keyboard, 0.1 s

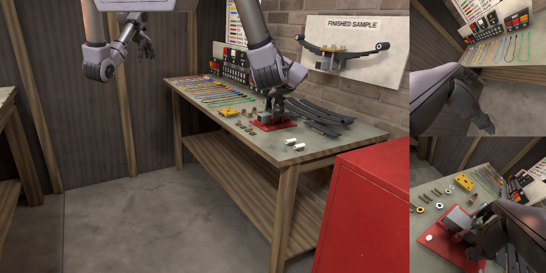R 325 426 1212, 7 100 5, -44 -2 90, 72, tips 15 5 124, 25 97 125, 5 89 125, -11 40 66, -27 38 60. L -290 211 1390, 0 100 0, -34 0 -94, 96, tips 15 12 123, 26 -105 124, 5 -106 125, -16 -106 122, -40 -102 103. Base. Camera 1353, 0 41 91, 100 1 0

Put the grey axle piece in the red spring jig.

R> a1 r11
